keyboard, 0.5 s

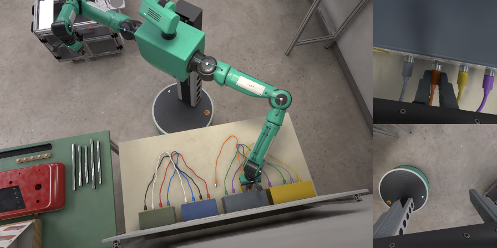R -643 1171 858, 0 100 0, -85 0 53, 110. L 318 1479 152, 6 93 -37, -98 0 -18, 13. Base. Camera 1546, -3 94 35, 100 3 0

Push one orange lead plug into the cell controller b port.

R> a1 w1 L> d2 s9 x13
